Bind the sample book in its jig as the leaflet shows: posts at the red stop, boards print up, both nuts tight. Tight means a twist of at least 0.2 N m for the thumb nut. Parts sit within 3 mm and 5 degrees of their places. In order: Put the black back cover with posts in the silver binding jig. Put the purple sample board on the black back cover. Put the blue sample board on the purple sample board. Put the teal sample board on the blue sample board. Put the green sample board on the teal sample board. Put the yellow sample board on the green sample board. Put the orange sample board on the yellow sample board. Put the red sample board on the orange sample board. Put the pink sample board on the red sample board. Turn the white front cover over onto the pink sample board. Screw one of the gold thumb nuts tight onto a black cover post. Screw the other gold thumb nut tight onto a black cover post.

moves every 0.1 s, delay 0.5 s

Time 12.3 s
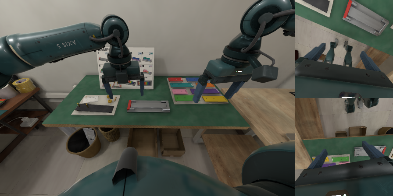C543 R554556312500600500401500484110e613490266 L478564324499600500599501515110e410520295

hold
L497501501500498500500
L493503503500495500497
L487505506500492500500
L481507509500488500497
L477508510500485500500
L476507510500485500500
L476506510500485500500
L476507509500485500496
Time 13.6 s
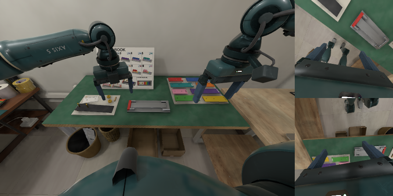C543 R554556312500600500401500484110e613491266 L466568329499600500591501540104e403523292

L477507509500485500500
L477508509500485501500
L477507510500485501500
L478507511500485500496
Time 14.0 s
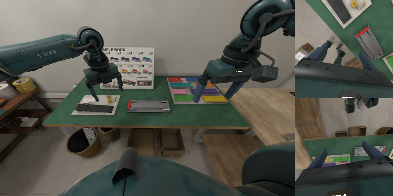C543 R554556312500600500401500484110e613491266 L456571333500600500580501560100e397525289

L478507511500485500500
L477508510500485500500
L476509510501485500500
L476508511501485500495
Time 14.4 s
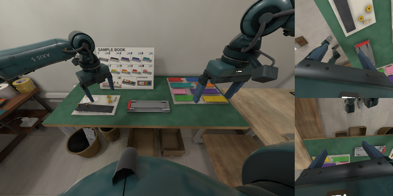C543 R554556312500600500401500484110e613491266 L445574338499600499563501577095e393527286

L478507511500486500500
L479508510500486500500
L480507509500486501500
L481505507500488501500
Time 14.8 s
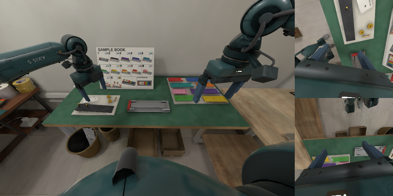C543 R554556312500600500401500484110e613491266 L437577342500600499547501589091e390529284

L484504506500491500500
L489503504500494500503
L494502502500496500500
hold
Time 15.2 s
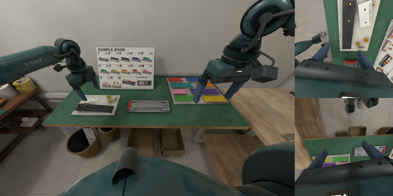C543 R554556312500600500401500484110e613491266 L426581347500600499523501597086e388531282

L499500500501500500495
hold
hold
hold
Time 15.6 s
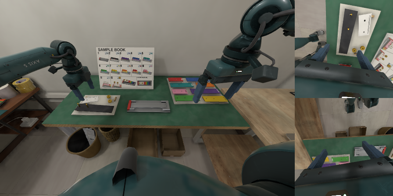C543 R554556312500600500401500484110e613491266 L420583349500600499510501599089e388532282

L499505501500500501490e501498501
L497511502
L495520503500499501500
L492527503500498502500
